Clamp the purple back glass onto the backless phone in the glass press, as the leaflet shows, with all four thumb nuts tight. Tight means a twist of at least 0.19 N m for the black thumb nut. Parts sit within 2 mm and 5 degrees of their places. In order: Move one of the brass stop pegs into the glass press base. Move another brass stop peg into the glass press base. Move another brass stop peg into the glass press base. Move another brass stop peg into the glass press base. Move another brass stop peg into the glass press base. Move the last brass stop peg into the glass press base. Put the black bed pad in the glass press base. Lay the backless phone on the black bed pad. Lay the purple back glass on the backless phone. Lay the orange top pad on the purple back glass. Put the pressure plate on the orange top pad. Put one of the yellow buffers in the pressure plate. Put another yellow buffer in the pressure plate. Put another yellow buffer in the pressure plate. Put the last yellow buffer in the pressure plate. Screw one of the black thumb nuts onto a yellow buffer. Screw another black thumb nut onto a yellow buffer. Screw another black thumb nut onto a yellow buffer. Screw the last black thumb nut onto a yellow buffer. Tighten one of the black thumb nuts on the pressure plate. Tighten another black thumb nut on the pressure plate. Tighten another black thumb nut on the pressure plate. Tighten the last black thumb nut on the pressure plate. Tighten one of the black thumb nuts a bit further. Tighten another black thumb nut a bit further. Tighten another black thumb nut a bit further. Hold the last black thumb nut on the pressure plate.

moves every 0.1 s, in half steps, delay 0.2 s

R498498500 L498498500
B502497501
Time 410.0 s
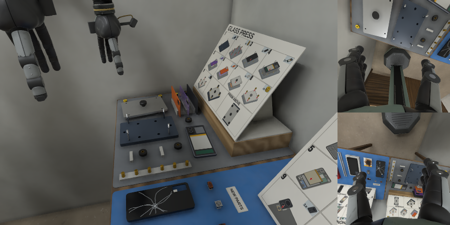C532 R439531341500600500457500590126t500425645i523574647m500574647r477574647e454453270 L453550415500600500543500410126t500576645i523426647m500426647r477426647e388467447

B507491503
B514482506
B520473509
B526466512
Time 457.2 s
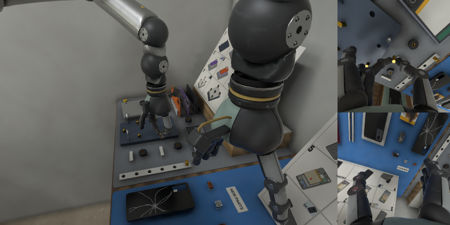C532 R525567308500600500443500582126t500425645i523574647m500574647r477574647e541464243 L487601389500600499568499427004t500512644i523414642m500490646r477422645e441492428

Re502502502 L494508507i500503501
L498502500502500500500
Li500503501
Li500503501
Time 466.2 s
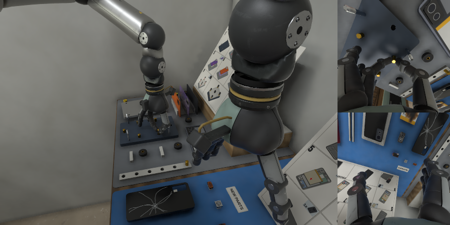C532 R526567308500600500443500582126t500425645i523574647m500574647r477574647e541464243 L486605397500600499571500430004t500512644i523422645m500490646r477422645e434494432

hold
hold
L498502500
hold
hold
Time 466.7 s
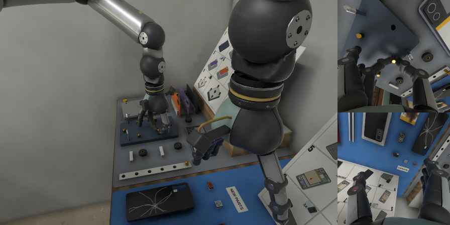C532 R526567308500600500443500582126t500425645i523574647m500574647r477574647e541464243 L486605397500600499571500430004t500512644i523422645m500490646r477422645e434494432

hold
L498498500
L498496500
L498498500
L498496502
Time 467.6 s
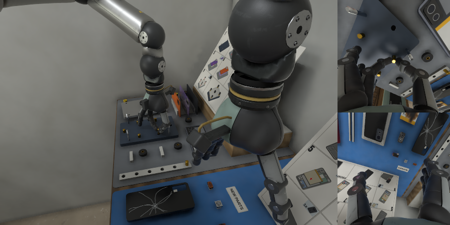C532 R525567308500600500443500582126t500425645i523574647m500574647r477574647e541464243 L486605397500600499571500430004t500512644i523422645m500490646r477422645e434494432

hold
L498502500
L498502500
hold
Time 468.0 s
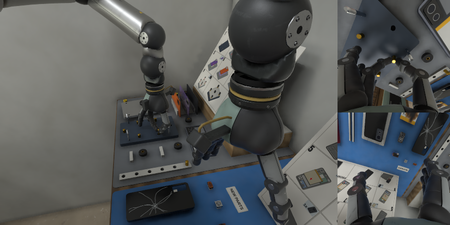C532 R526567308500600500443500582126t500425645i523574647m500574647r477574647e541464243 L486605397500600499571500430004t500512644i523422645m500490646r477422645e434494432

hold
L497500497
L497498495
L498498498
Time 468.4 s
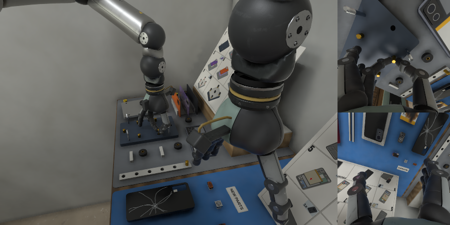C532 R525567308500600500443500582126t500425645i523574647m500574647r477574647e541464243 L486605397500600499571500430004t500512644i523422645m500490646r477422645e434494432

L498496500
L495496497
hold
L498500500
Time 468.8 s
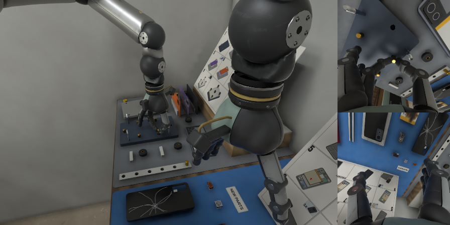C532 R526567308500600500443500582126t500425645i523574647m500574647r477574647e541464243 L486605396500600499571500430004t500512644i523422645m500490646r477422645e434494432

L498502500
L498502500
L498502500
hold
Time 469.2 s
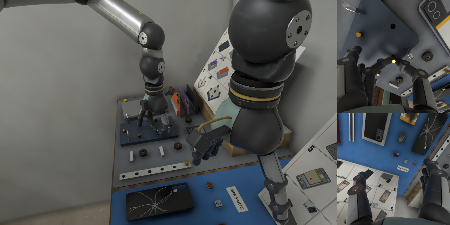C532 R526567308500600500443500582126t500425645i523574647m500574647r477574647e541464243 L486605396500600499571500430004t500512644i523422645m500490646r477422645e434494432

L498502500
L498500502
L495498503
hold
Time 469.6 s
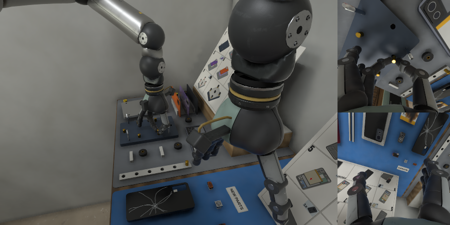C532 R525567308500600500443500582126t500425645i523574647m500574647r477574647e541464243 L486605396500600499571500430004t500512644i523422645m500490646r477422645e434494432

L498498502
L500496502
L502496502
hold
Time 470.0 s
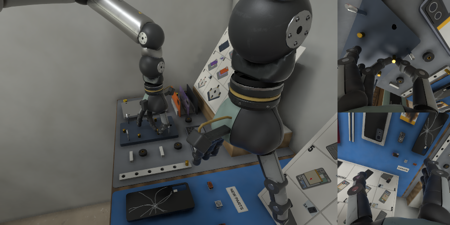C532 R526567308500600500443500582126t500425645i523574647m500574647r477574647e541464243 L485605397500600499571500430004t500512644i523422645m500490646r477422645e434494432

L498500500
L498502500
L498502500
L498502500
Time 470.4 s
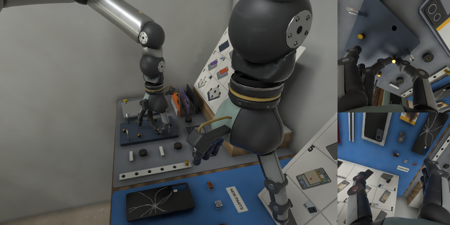C532 R526567308500600500443500582126t500425645i523574647m500574647r477574647e541464243 L486605397500600499571500430004t500512644i523422645m500490646r477422645e434494432

L497502497
L498502498
L500502500
hold
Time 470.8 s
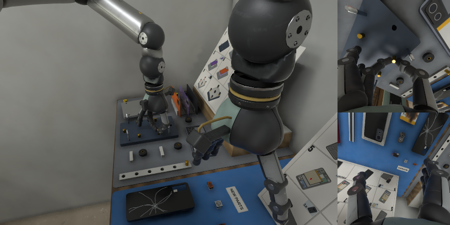C532 R525567308500600500443500582126t500425645i523574647m500574647r477574647e541464243 L486606397500600499571500430004t500512644i523422645m500490646r477422645e434494432

L498500500
L498502500
hold
L498502500
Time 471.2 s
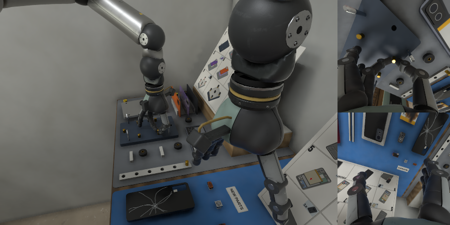C532 R525567308500600500443500582126t500425645i523574647m500574647r477574647e541464243 L486606397500600499571500430004t500512644i523422645m500490646r477422645e434495432

hold
L498502500
hold
L498502500
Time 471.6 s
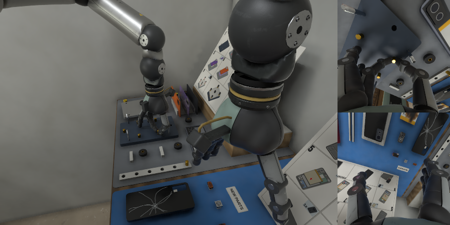C532 R526567308500600500443500582126t500425645i523574647m500574647r477574647e541464243 L486607397500600499571500430004t500512644i523422645m500490646r477422645e434495432

L500502500
L498502500
L498504500
hold
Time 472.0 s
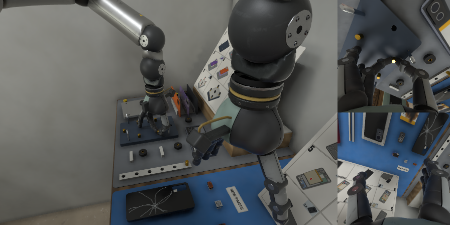C532 R525567308500600500443500582126t500425645i523574647m500574647r477574647e541464243 L486607397500600499571500430004t500512644i523422645m500490646r477422645e434495432

hold
L498502500
L498502500498500500500
hold
L498498500502500500500
L498498500502500500500
hold
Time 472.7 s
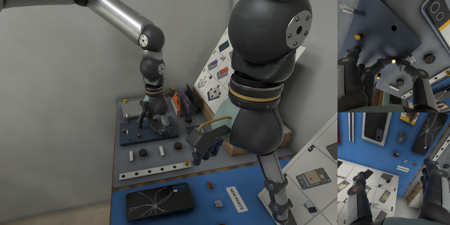C532 R525567308500600500443500582126t500425645i523574647m500574647r477574647e541464243 L486607397500600499571499430004t500512644i523422645m500490646r477422645e434496432

hold
hold
Lt500495498m500509496
Lt500499500m500501500
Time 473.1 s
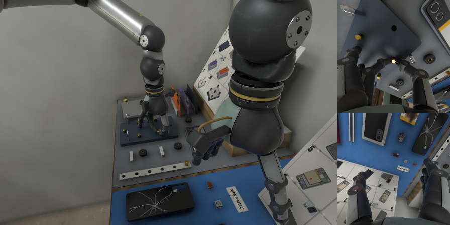C532 R526567308500600500443500582126t500425645i523574647m500574647r477574647e541464243 L486607397500600499571500429004t500512644i523422645m500490646r477422645e434495432

Lt500501500m500499500
hold
L498500500t500501500m500499500
Lt500501500
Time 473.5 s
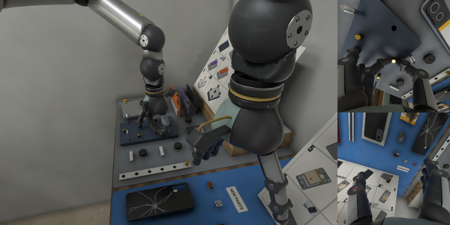C532 R526567308500600500443500582126t500425645i523574647m500574647r477574647e541464243 L486607397500600499571500429006t500513645i523422645m500489647r477422645e434495432

Lt500505500i500498499m500495500r500498499
Lt500507500i500488494m500493500r500487493
Lt500508500i500486492m500492500r500484491
Lt500508500i500483490m500494500r500484490
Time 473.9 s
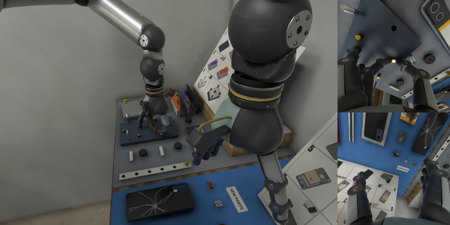C532 R526567308500600500443500582126t500425645i523574647m500574647r477574647e541464243 L486607397500600499571500430011t500515645i523422644m500486646r477421645e434495432

Li500485490m500496500r500487491
Lt500502500i500488491m500498500r500489491
Lt500496499i500494495m500506498r500494495
Lt500490498i500502501m500513496r500501500
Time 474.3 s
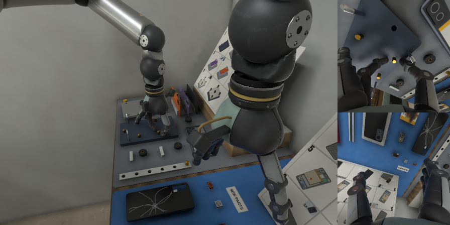C532 R526567308500600500443500582126t500425645i523574647m500574647r477574647e541464243 L486607397500600499571500430025t500523644i523402633m500480646r477402634e434495432

L498496500t500487496i500506505m500518493r500505504
L498490500i500506505m500514495r500506504
L504480491500504500500t500504502i500496497m500491504r500497498
L514468472500512500500t500506503m500488505
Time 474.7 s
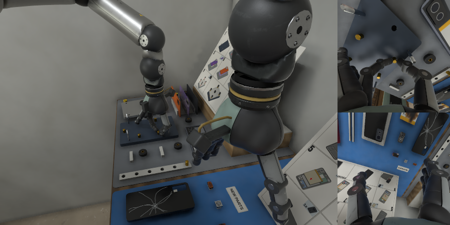C532 R526567308500600500443500582126t500425645i523574647m500574647r477574647e541464243 L486607397500600499571500429006t500515643i523402633m500491642r477405636e434495432

L530460447500522500500t500507503m500486505r500492494
L546456422500534500500t500504501m500494501
L556466406500544500500t500501500m500499500r500496497
L561486399500548498500m500502499r500496496
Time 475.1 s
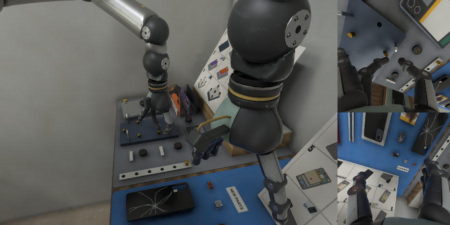C532 R525567308500600500443500582126t500425645i523574647m500574647r477574647e541464243 L489601391500600499564500423020t500519645i523398630m500481647r477404635e438492430

L559508398500548498500r500496496
L555524401500546500500
L539528425500536500500m500501500r500498498
L518524463500518498500
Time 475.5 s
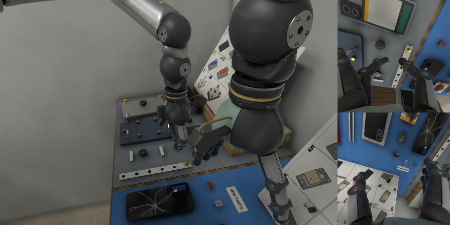C532 R526567308500600500443500582126t500425645i523574647m500574647r477574647e541464243 L504599367500600500530500405022t500521645i523398630m500481647r477402633e456491416

L502516490
L498506502r500497498
hold
Lr500496497
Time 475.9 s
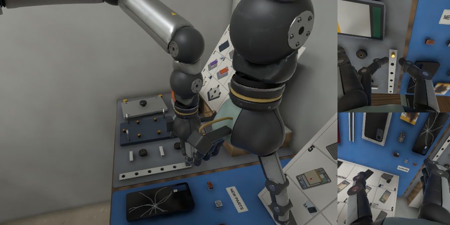C532 R526567308500600500443500582126t500425645i523574647m500574647r477574647e541464243 L508603360500600500518500402021t500521645i523398630m500481647r477403634e464495406

Lr500496496
L498504502
L499514504e503502495
L501518504t500498499m500503499e506510493
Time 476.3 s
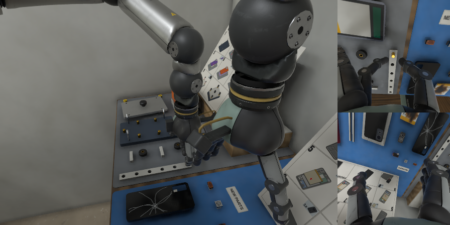C532 R526567308500600500443500582126t500425645i523574647m500574647r477574647e541464243 L508604360500600500518500402021t500521645i523398630m500481647r477400631e464495406

L502518502t500494498i500501501m500509497r500498499e506514493
L500516502500498500500t500497500i500500499m500503500r500496497
L498508500t500498499m500503499r500497497
L498504500t500501501m500498502r500498498
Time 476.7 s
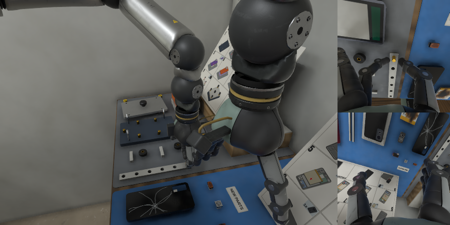C532 R526567308500600500443500582126t500425645i523574647m500574647r477574647e541464243 L509608360500600500518500402014t500518644i523398630m500486645r477400632e465496405

L498500502t500498501m500502501
Lt500497501m500503501
Lt500496500m500505500
Lt500495500m500505500
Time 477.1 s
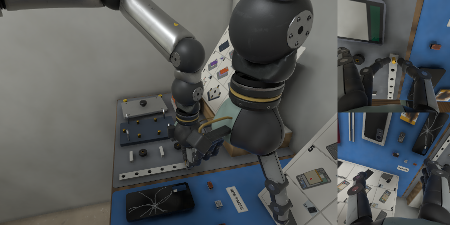C532 R526567308500600500443500582126t500425645i523574647m500574647r477574647e541464243 L509609360500600500519500402013t500517645i523402633m500486647r477400632e465497405

Lt500495500m500505500
Lt500499500m500503499
Lt500495498i500497498m500510495r500499499
Lt500491495i500501501m500517491r500502502
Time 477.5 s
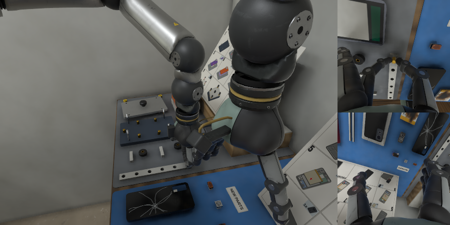C532 R526567308500600500443500582126t500425645i523574647m500574647r477574647e541464243 L509609360500600500519500402007t500513645i523402633m500489648r477400632e465497405

Lt500489495i500504503m500518491r500506504
Lt500489495i500507506m500518492r500507505
Li500507505r500507505
Li500506505r500507504
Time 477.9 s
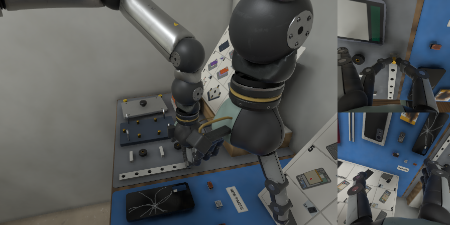C532 R526567308500600500443500582126t500425645i523574647m500574647r477574647e541464243 L509609360500600500519500402004t500513644i523403634m500490646r477404635e465497405

L498494500t500493497m500512495r500507504
L498490500t500496498m500508497r500507504
L498490500i500499499r500507504
L498486500i500501500
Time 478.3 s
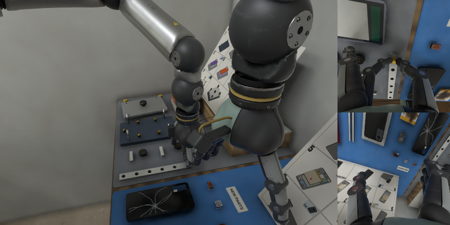C532 R526567308500600500443500582126t500425645i523574647m500574647r477574647e541464243 L509608360500600500519500402004t500513644i523411640m500490646r477413640e465497405

L498478502
L495456515500490500500i500503501m500508497r500501500
L488428536500470500500i500504502
L481426559500446500500i500505502
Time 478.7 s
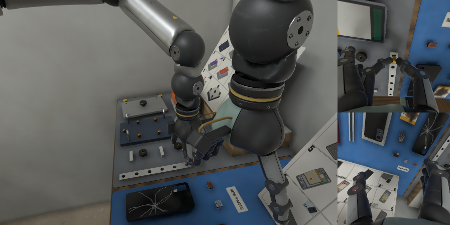C532 R526567308500600500443500582126t500425645i523574647m500574647r477574647e541464243 L509604361500600500520500402005t500514644i523412640m500490646r477418644e465495405

L476454581500422500500t500494498i500504502m500509496
L474482590500410502500t500493498i500504502m500511496r500501501
L474492597500404500500t500492497i500504502m500512495r500502501
L474496599500406500500t500491497m500514494r500503502
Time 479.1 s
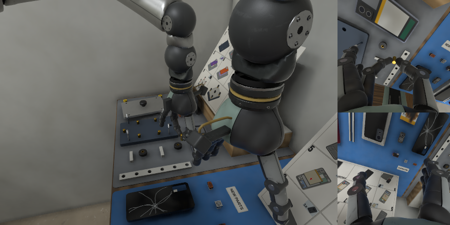C532 R525567308500600500443500582126t500425645i523574647m500574647r477574647e541464243 L505592375500600500562500421005t500513644i523417642m500490647r477419643e456489416

L474498597500406500500t500490496i500503502m500516493e443502543
L475518593500410500500t500489495m500517491r500502501e457494529
L479546585502418500500
L484558562502440500500
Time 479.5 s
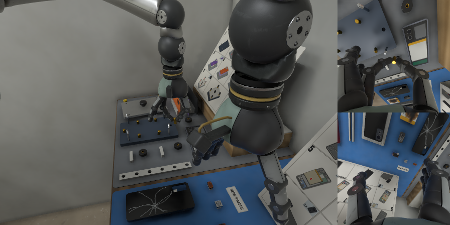C532 R526567308500600500443500582126t500425645i523574647m500574647r477574647e541464243 L500592396500600500598500481004t500513645i523421644m500491647r477421645e443491427

L491550533500470500500i500501500m500517492e489544506
L495528511500490500500t500491496m500514493
L495510503t500494498i500501500m500509496r500501500
Lt500496498i500499499m500508497r500499499
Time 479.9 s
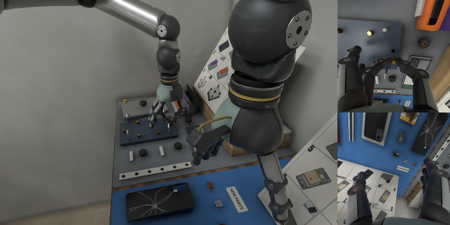C532 R526567308500600500443500582126t500425645i523574647m500574647r477574647e541464243 L498603408500600500598500518004t500513644i523422645m500491646r477422645e437496431

L498498498500500498500i500497499r500497499
hold
Li500497499r500497499
L498500502
